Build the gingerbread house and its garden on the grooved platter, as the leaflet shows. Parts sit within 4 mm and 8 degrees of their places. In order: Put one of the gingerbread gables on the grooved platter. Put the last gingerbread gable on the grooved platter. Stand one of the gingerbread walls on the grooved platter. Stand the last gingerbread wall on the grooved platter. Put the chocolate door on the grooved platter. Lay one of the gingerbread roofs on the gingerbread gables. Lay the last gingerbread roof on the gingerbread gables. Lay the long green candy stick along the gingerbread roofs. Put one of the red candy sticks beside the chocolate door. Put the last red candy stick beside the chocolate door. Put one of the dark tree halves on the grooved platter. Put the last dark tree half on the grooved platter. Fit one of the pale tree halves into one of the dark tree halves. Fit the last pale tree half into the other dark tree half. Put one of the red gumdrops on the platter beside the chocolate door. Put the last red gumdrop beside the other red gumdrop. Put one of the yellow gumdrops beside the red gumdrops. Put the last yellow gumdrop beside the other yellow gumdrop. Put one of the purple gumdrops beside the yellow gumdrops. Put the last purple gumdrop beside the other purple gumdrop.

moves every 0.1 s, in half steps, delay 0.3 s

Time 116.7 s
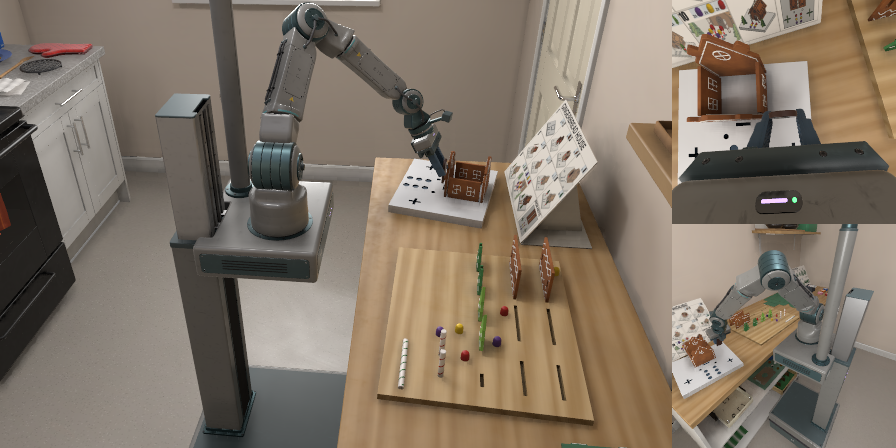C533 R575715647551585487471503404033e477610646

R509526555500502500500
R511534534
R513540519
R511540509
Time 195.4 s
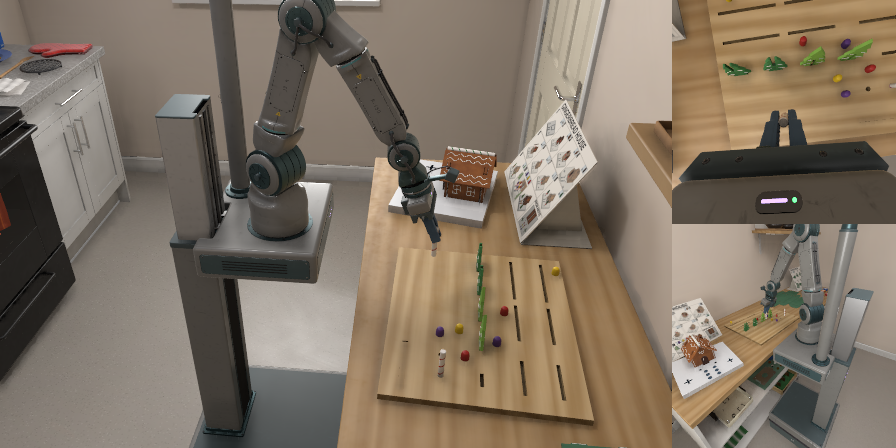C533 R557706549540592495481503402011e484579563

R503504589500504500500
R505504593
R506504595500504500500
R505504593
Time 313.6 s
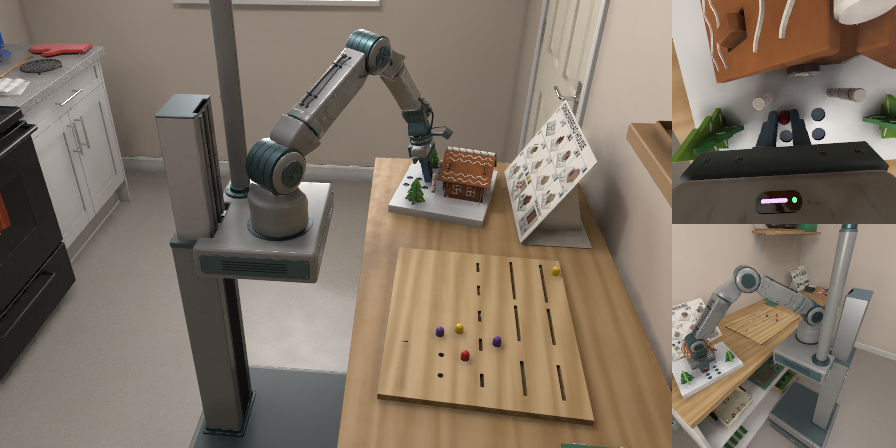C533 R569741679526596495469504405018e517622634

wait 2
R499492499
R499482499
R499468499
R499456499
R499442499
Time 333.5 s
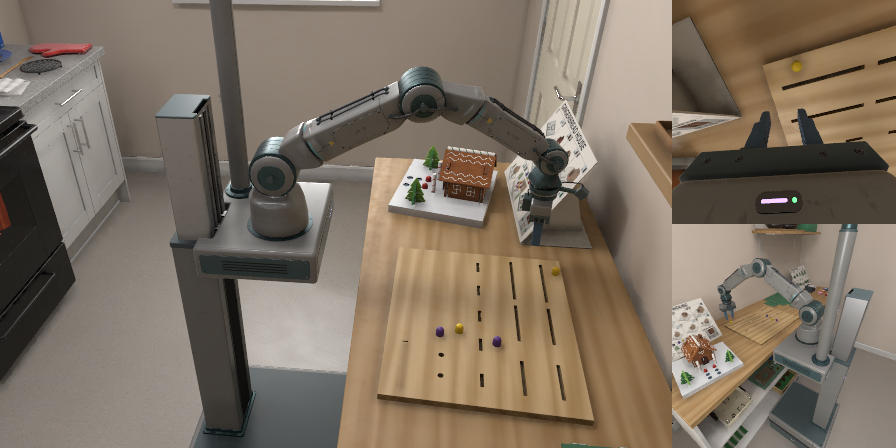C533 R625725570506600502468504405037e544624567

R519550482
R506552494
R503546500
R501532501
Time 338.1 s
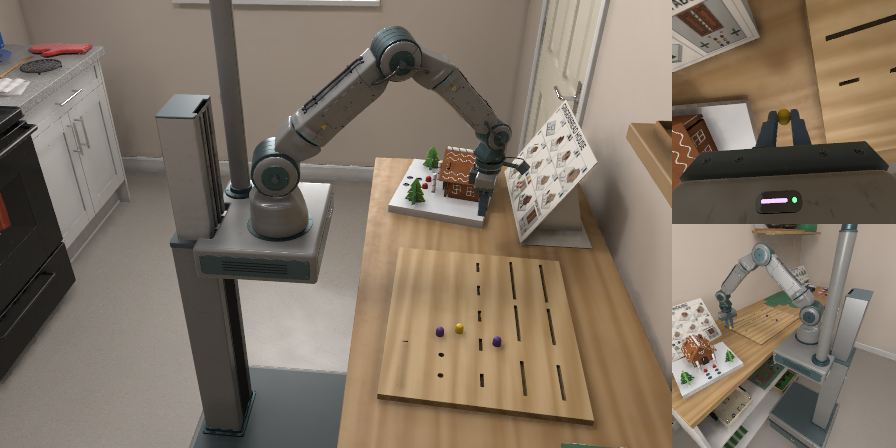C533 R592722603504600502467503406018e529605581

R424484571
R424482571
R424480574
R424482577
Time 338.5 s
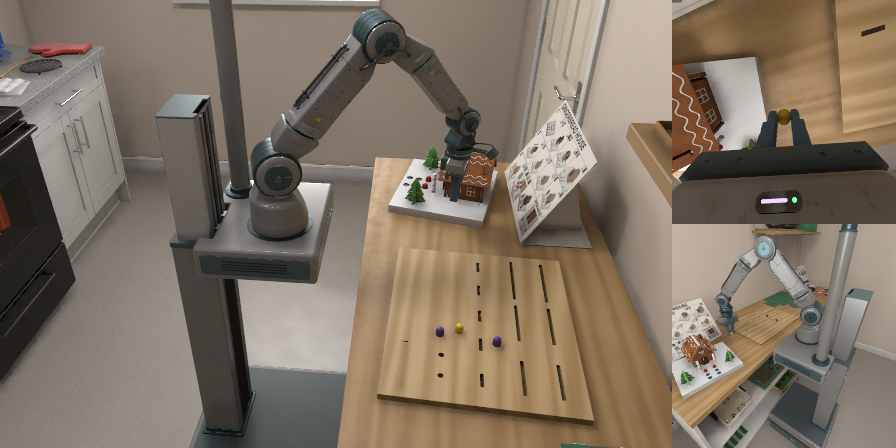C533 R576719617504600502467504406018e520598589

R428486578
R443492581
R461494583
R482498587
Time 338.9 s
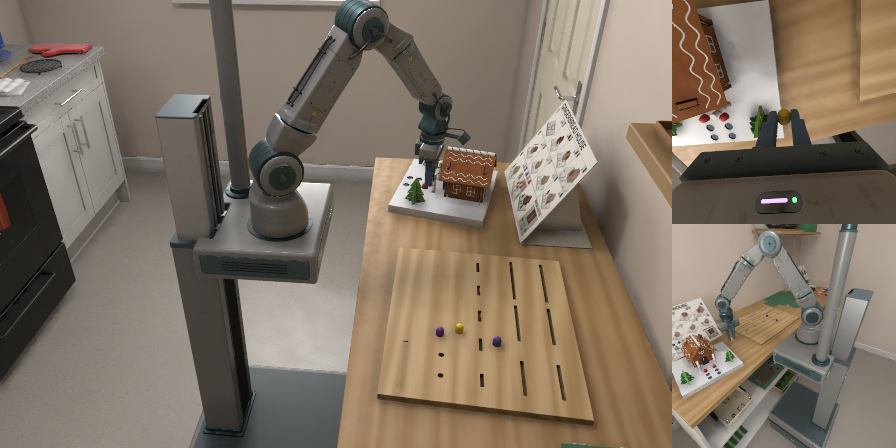C533 R560716632504600502467503406018e511593596

R502500591e517524543
R520504595
R533506597
R536510594
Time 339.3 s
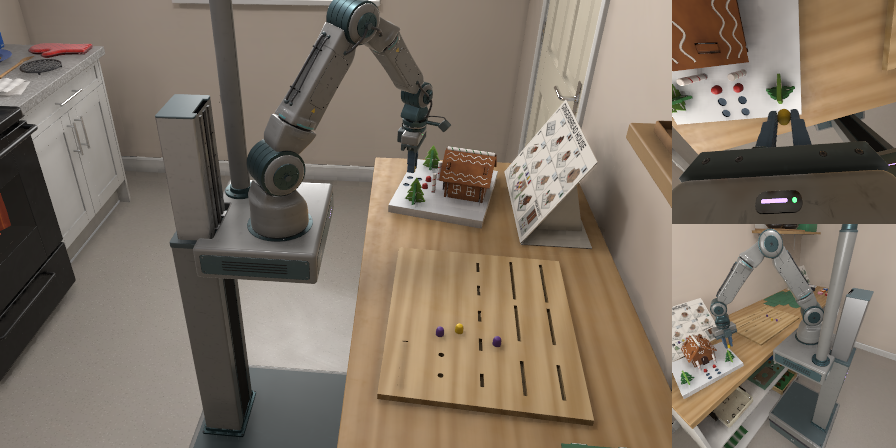C533 R551714650503600502467503406018e507593604

R533518585
R529542570
R522566554
R515576533
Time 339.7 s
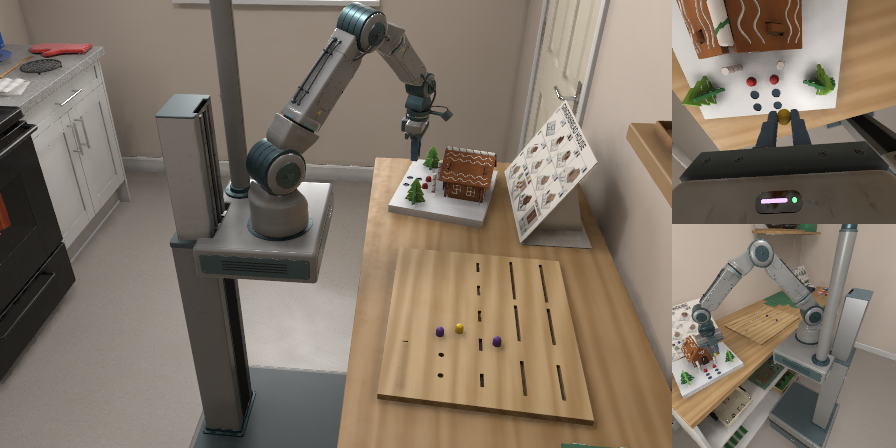C533 R556715670503600502467503406018e513602615

R508570517
R506558506
R503548503
R501534501
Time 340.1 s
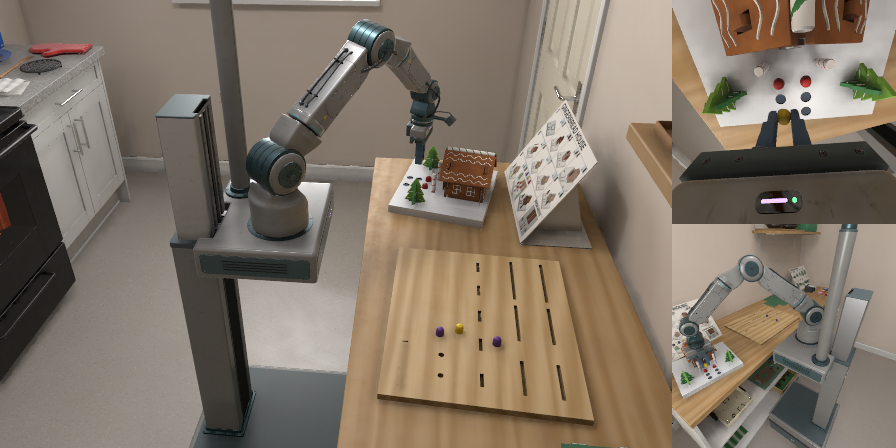C533 R561727681503600502467503406018e519615625

R500520500
R500508500
hold
hold
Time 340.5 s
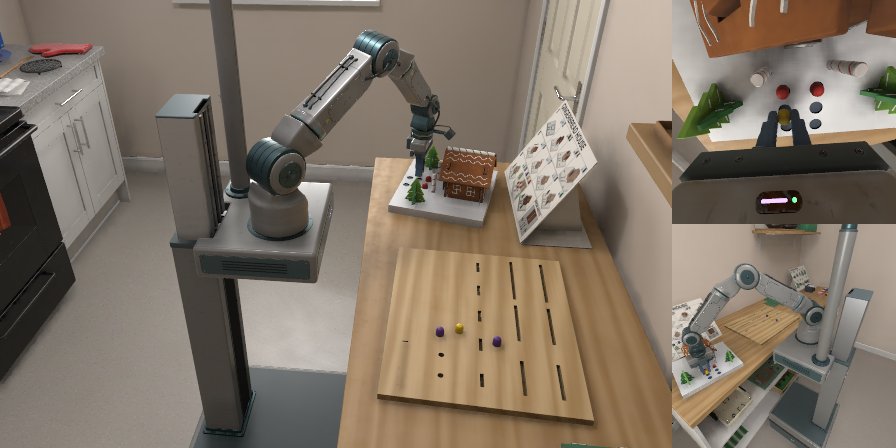C533 R562738682503600502467503406018e522621628

hold
R499500499
R497502497
R497502497
R497502497
hold
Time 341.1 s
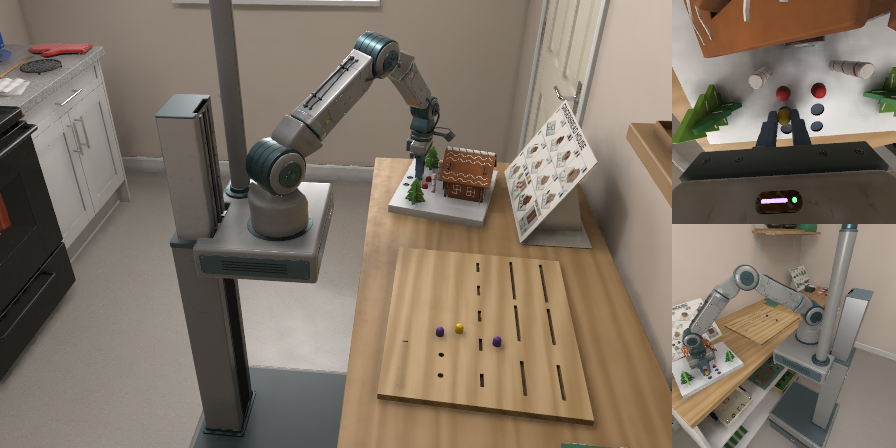C533 R561739682503600503467503406018e522622629

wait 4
R500502500
R500504500
R500504500
R500504500
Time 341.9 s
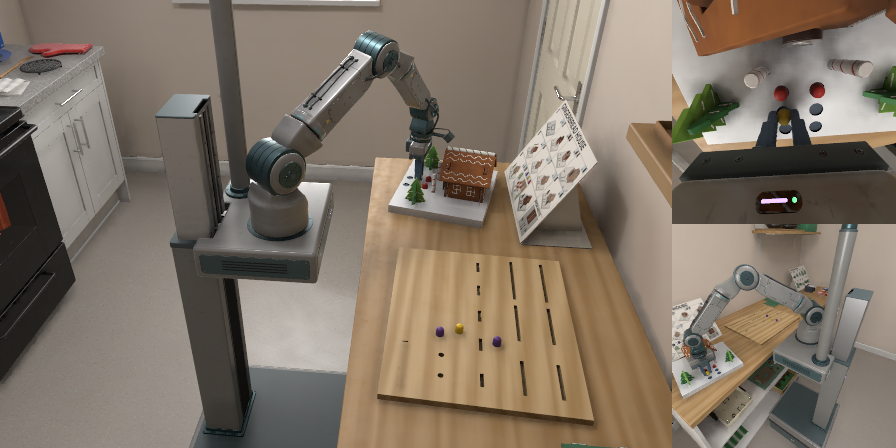C533 R561739682503600503467503406018e522622629

hold
R500502500
R501502499
hold
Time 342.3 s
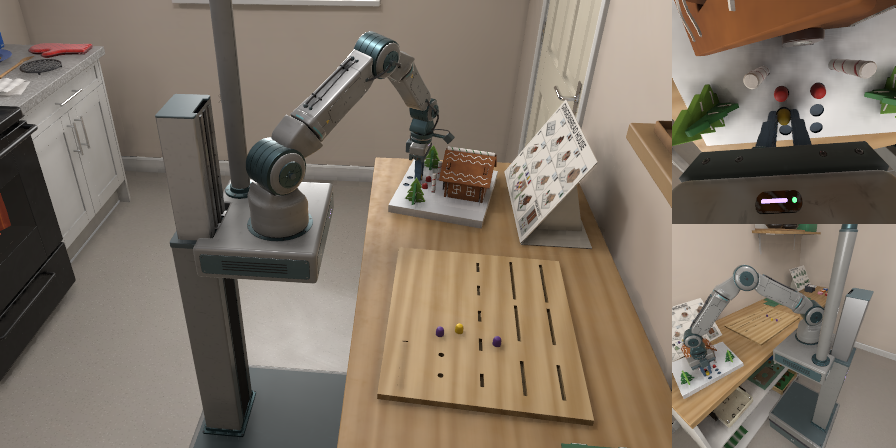C533 R561740682503600503467503406018e522622629

R500504500
R497504500
R497504500
hold
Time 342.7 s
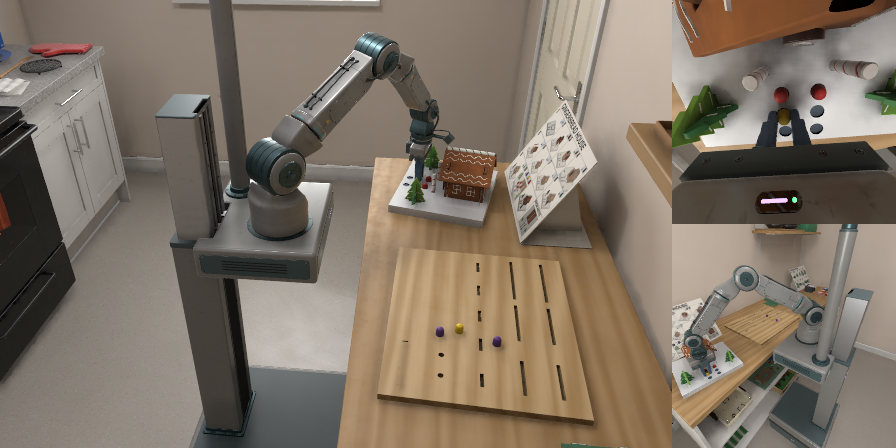C533 R561741682503600503467503406018e522622629

hold
R500502500
hold
hold
R500502500500500500514
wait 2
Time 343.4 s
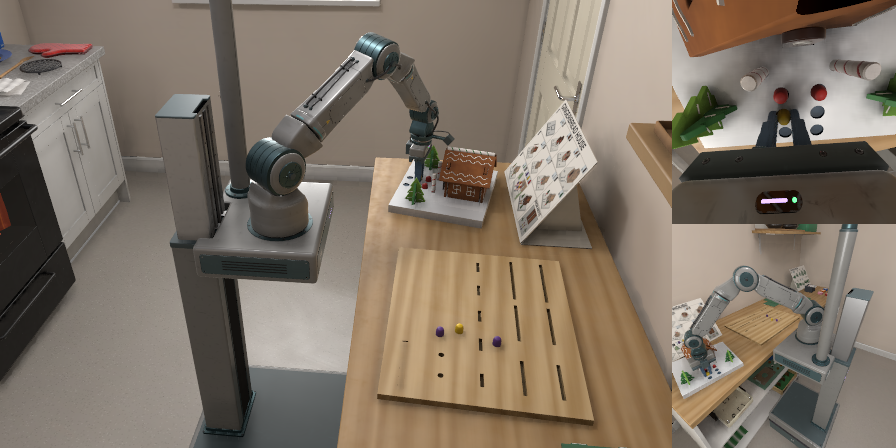C533 R561741682503600503467504406018e522623629

hold
hold
hold
hold
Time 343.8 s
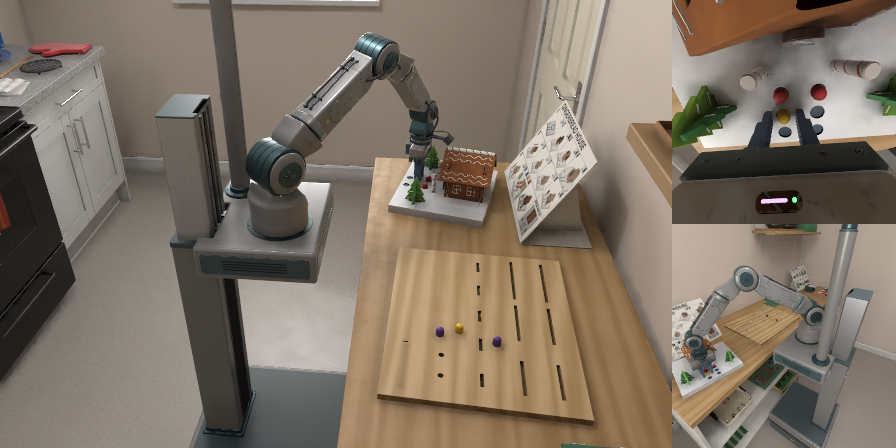C533 R561741682503600503467504406032e522623629

hold
R500494500500500500506
R500486500
R500472500
R501458499
R500442497
R499428493e486458472
R492418480
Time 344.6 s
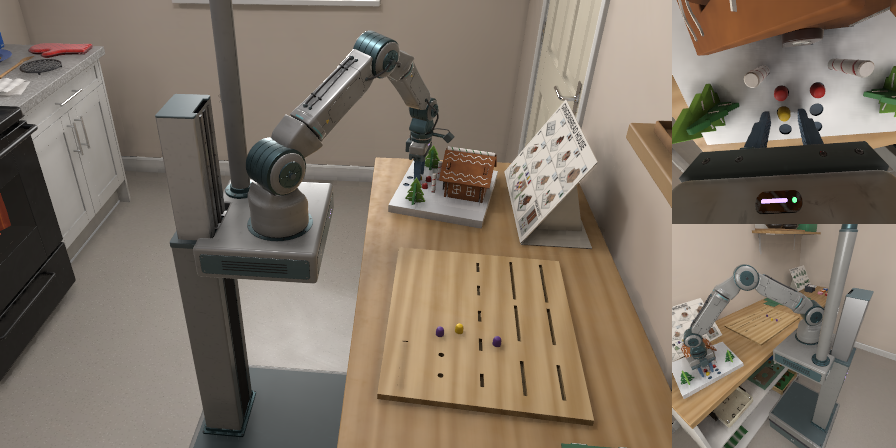C533 R561738682504600503467504406038e521621629

R488418465
R475438443
R465464422
R461484406
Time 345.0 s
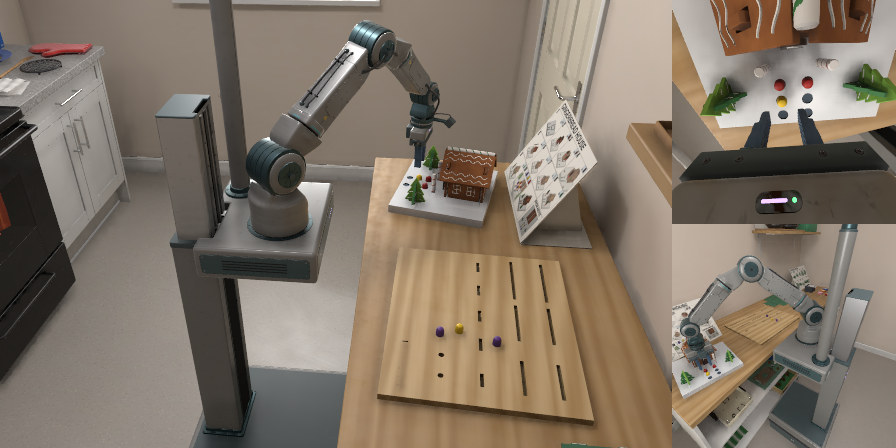C533 R561724680504600503467504406038e518612623

R461494403
R466498402
R471498402
R481498401
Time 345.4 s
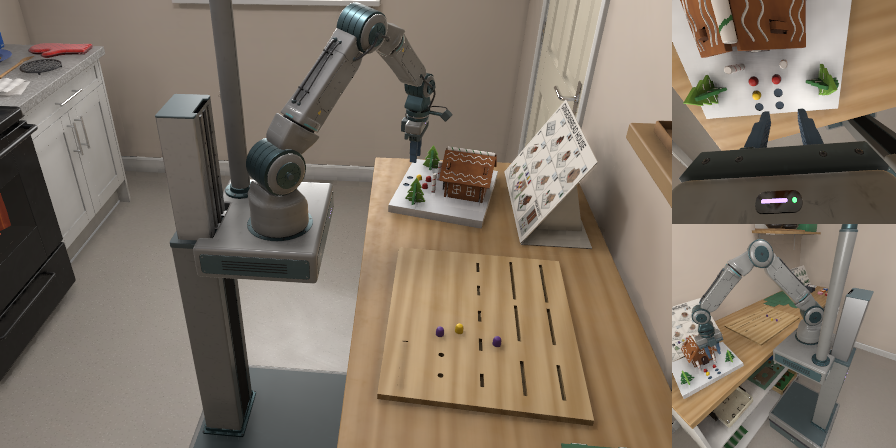C533 R554715666504600503467504406038e512600612

R490500398
R503504397
R511506394
R514508394
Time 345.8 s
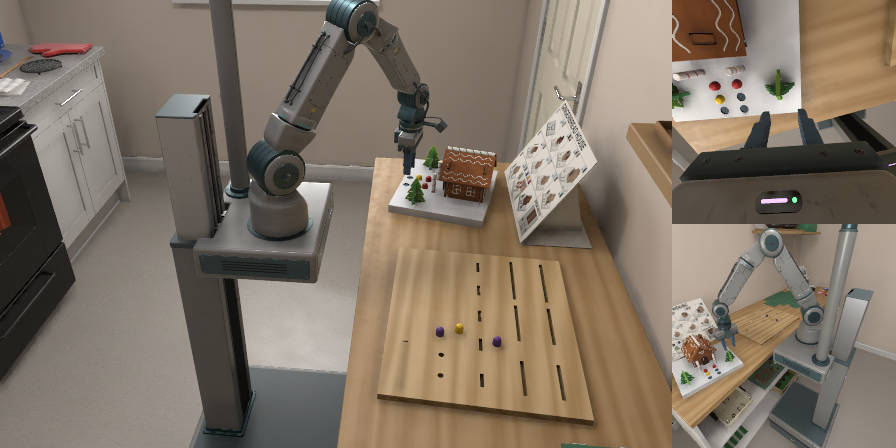C533 R549715645504600503467504406038e506591601

R511508394
R511510391
R514510391
R517510394
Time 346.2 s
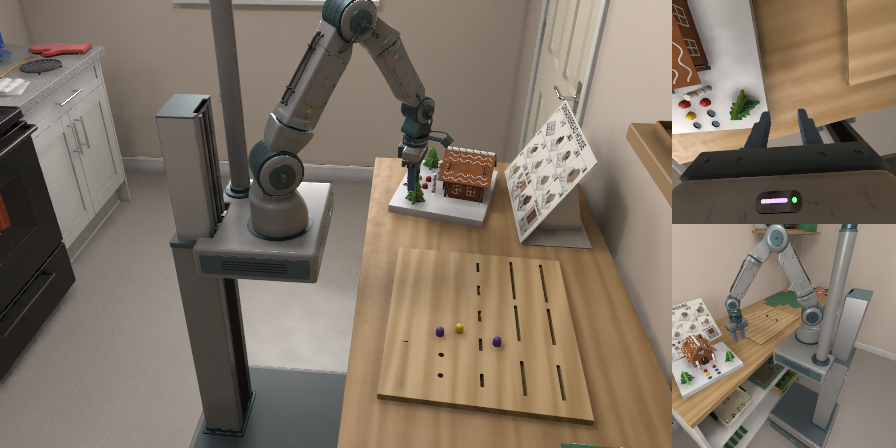C533 R550716623504600503467504406038e505588591

R517508397
R515510396
R515510396
R512510398e509506446
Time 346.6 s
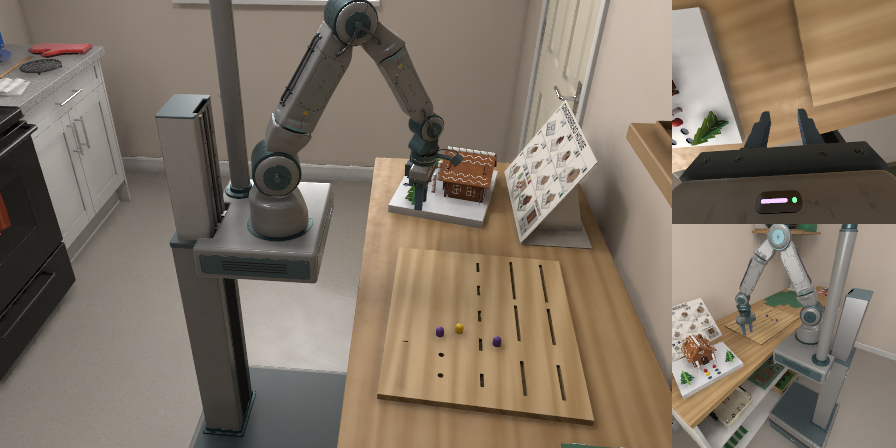C533 R553718601504600503467504406038e506587582

R512508401
R511510397
R512512393
R514514391
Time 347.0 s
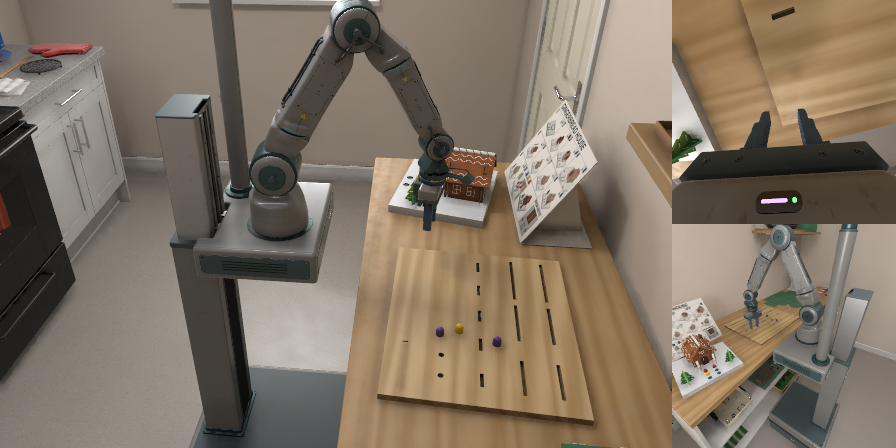C533 R557720580503600503467504406038e508588571

R517514391
R514514394
R511512394
R511512397
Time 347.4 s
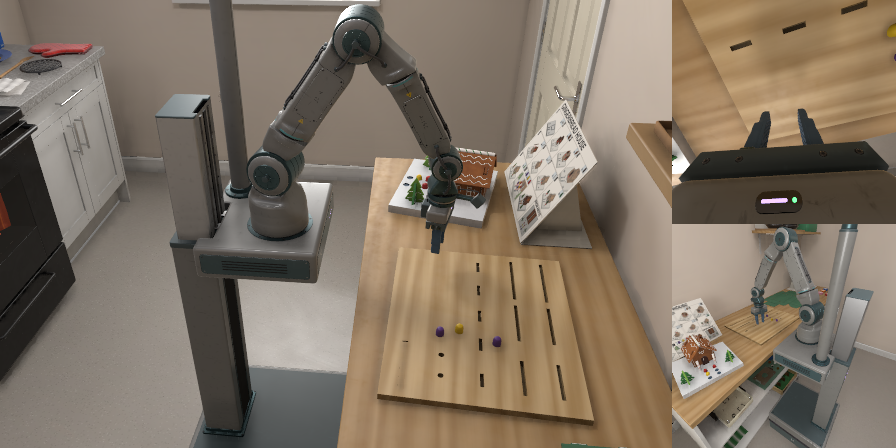C533 R560723558503600503467504406038e510590560

R515510398
R519510400
R518510401
R514518408
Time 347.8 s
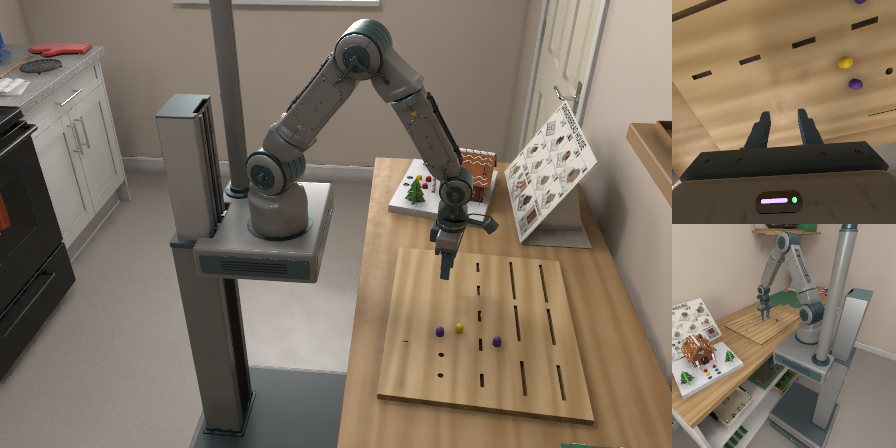C533 R562725536503600503467504406038e512595548

R511526419
R506542449
R504554476
R501554493
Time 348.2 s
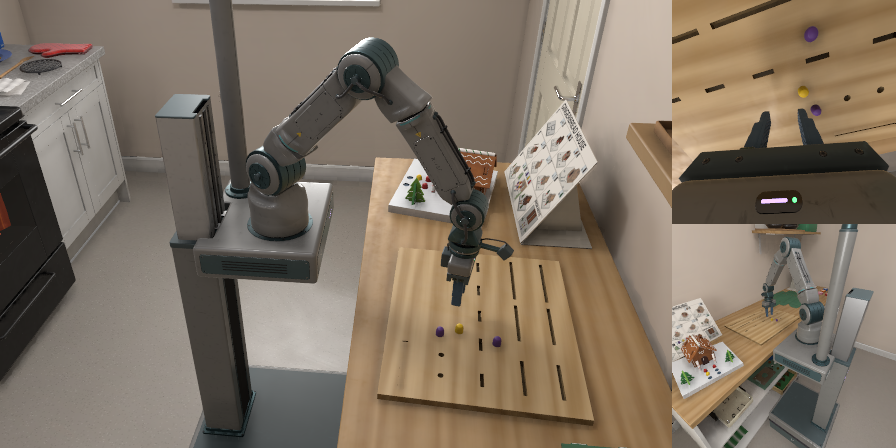C533 R566728516503600503467504406038e514601537

R499544499
R499528501
R500518500
hold
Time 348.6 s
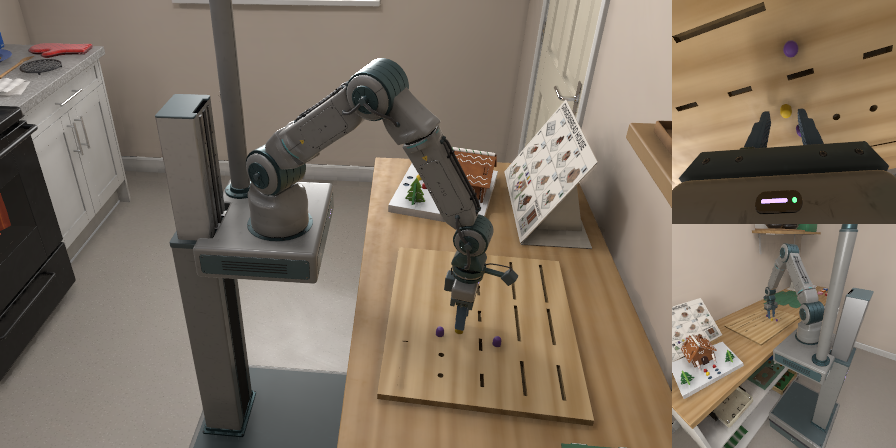C533 R567738509503600503467504406038e519608531

R500504500
hold
hold
R499498499500500500497
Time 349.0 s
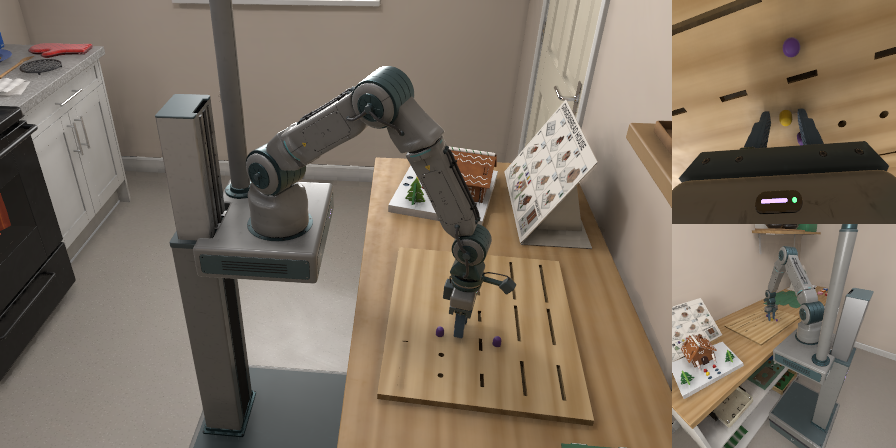C533 R567742509503600503467504406038e521611530

R496498499
R496498499500500500497
hold
R499500499500500500497
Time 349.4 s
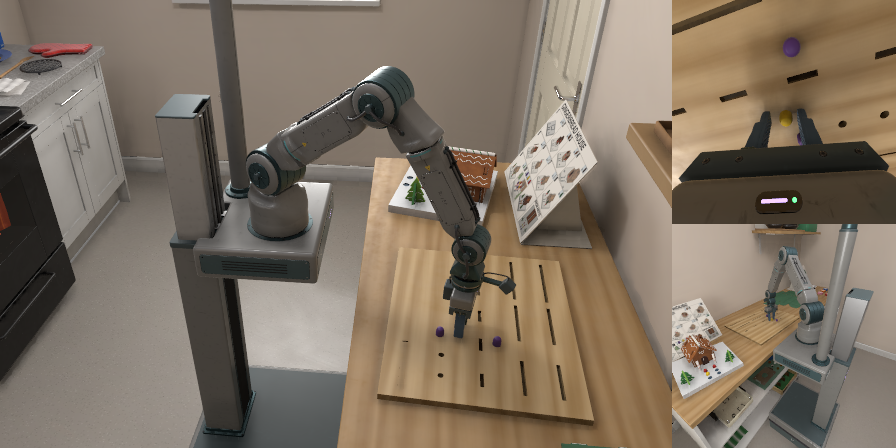C533 R567742509503600503467504406035e521611530

hold
R500500500500500500497
hold
R500498500500500500497
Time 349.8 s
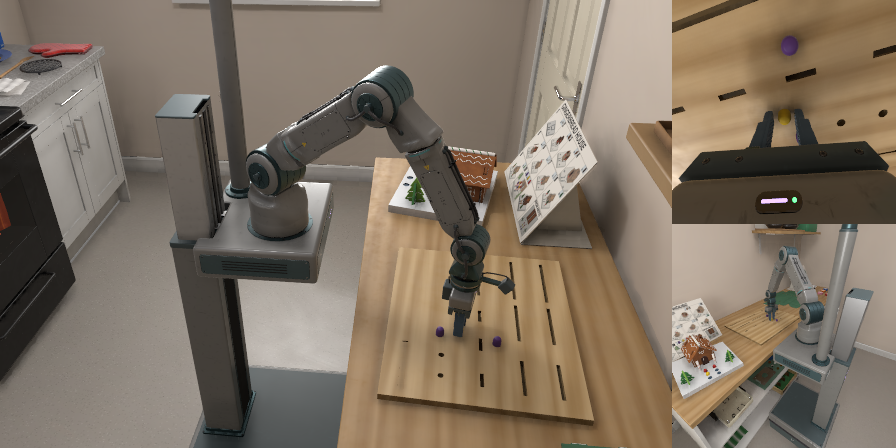C533 R567742508503600503467504406029e520611530

hold
R500500500500500500497
hold
R500500500500500500497
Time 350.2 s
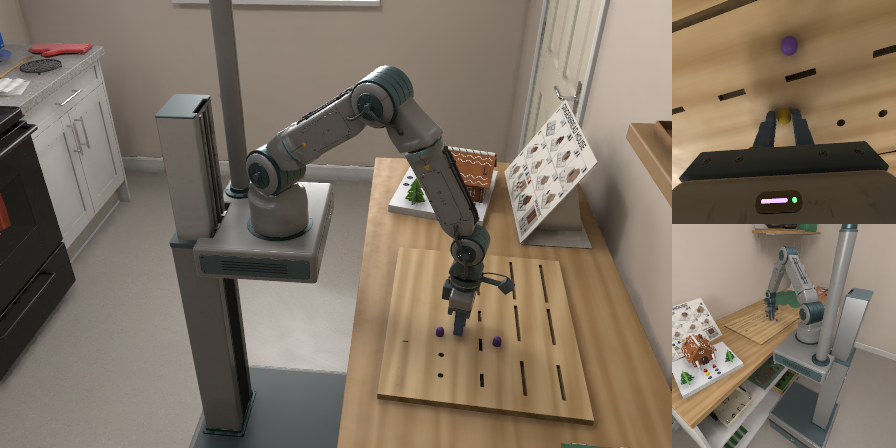C533 R567742508503600503467504406023e520611530

hold
R500500500500500500497
hold
hold
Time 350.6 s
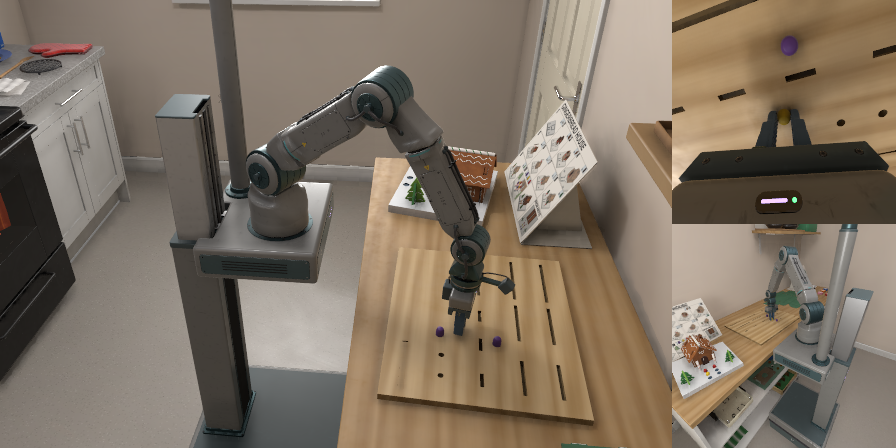C533 R567742508503600503467504406018e520611530

hold
R499490501
R497482500
R497468500
R497458500
R498452510
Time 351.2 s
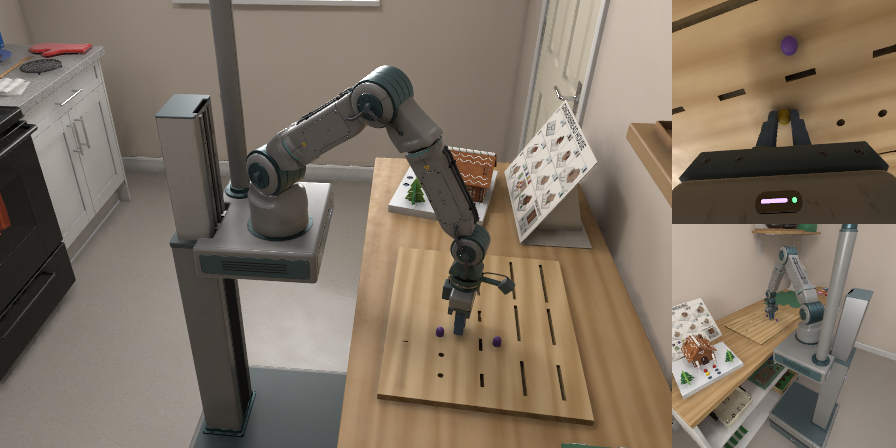C533 R567742508503600503467504406018e520610530

R497452525
R494462554
R491472582e485466542
R488480599
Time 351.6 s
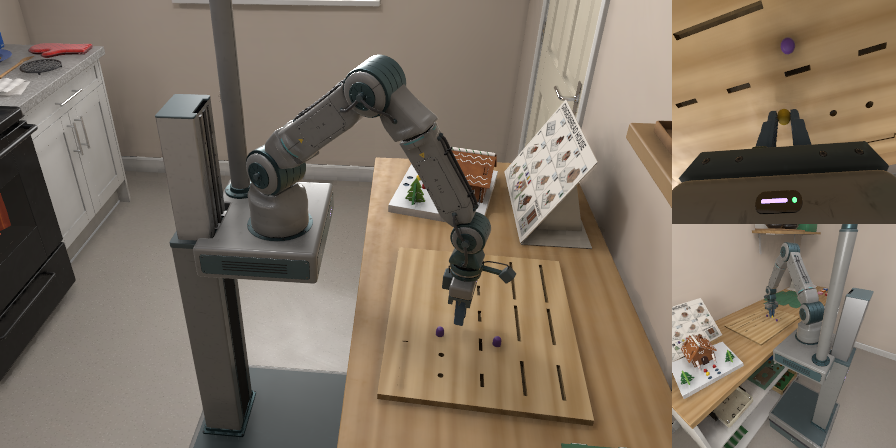C533 R566734509504600503467504406018e516605532

R486482603
R486488603
R489492603
R489492603
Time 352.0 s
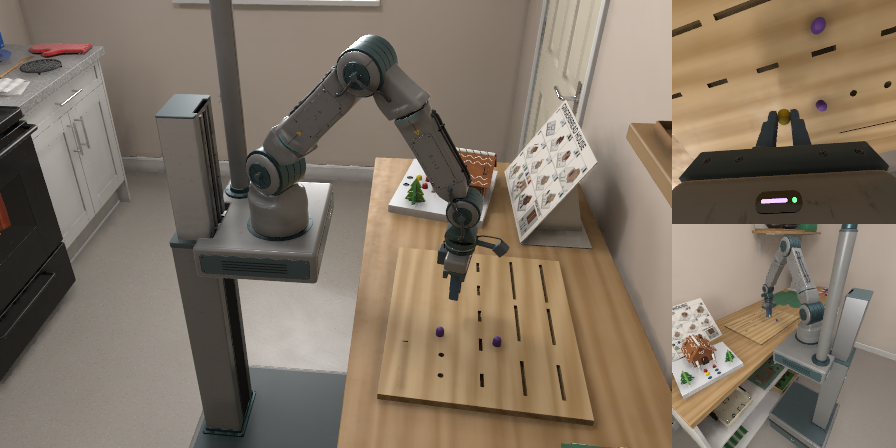C533 R564727524504600502467503406018e513598541

R489490603
R486488603
R485488602
R483488603
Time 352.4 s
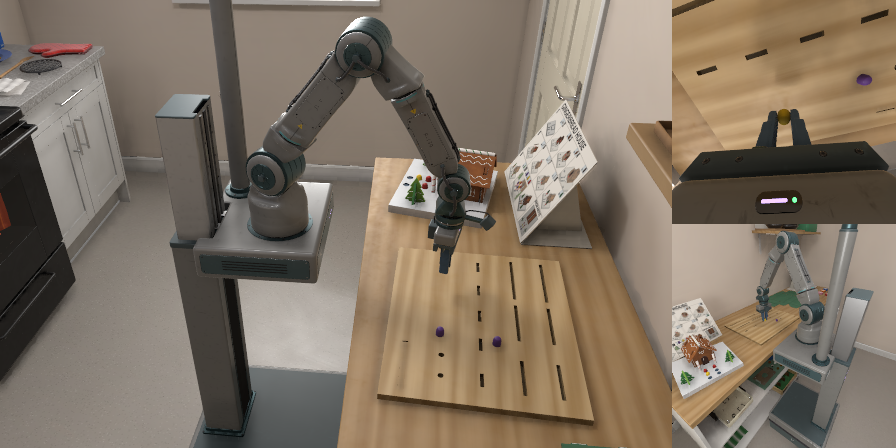C533 R561725545504600502467503406018e512593553

R482490604
R483492606
R486492603
R488490602
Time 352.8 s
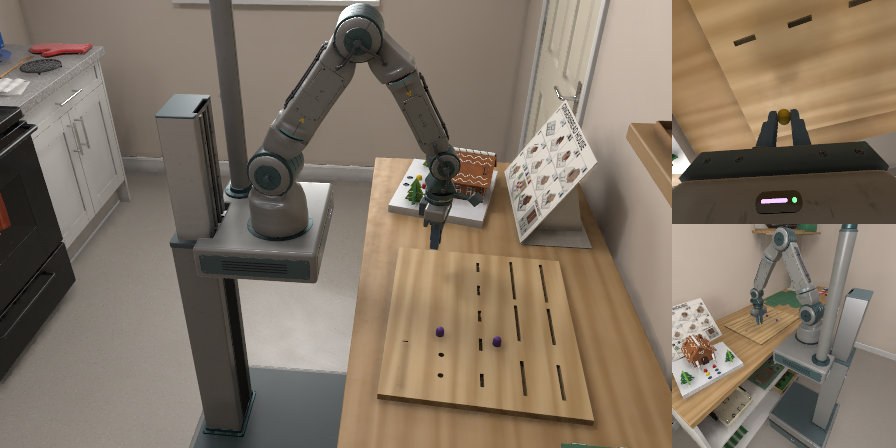C533 R558723567504600502467503406018e510589565

R485486602
R485484602
R485482602
R485484602
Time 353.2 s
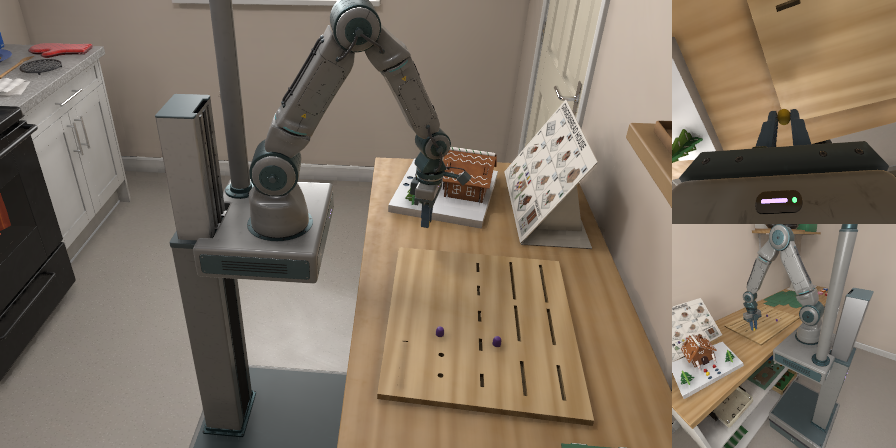C533 R555721588503600502467503406018e508588576

R485486602
R485488604
R489488606
R489488603
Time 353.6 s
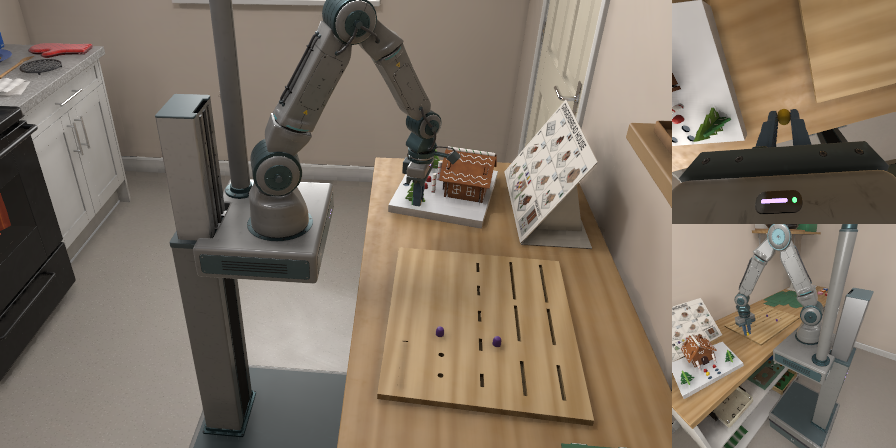C533 R551717609504600502467503406018e505587586

R489490600
R498494598
R510498599e522526543
R524504599
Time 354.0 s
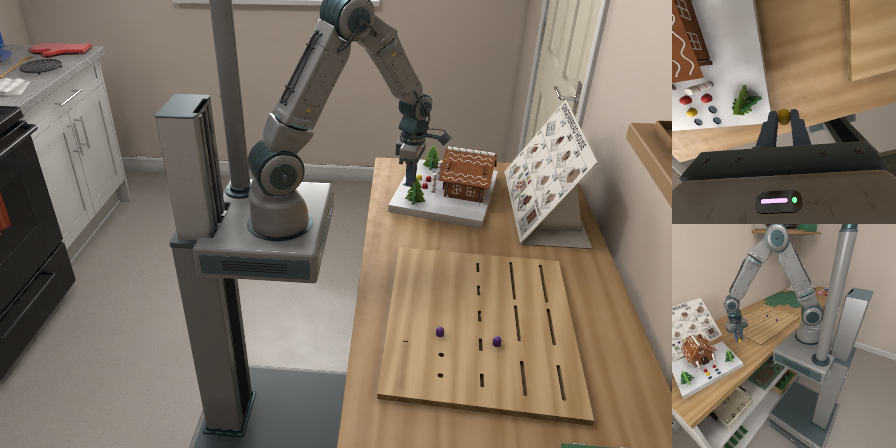C533 R548715631503600502467503406018e504588595

R534506598
R540512592
R540520581
R528544557
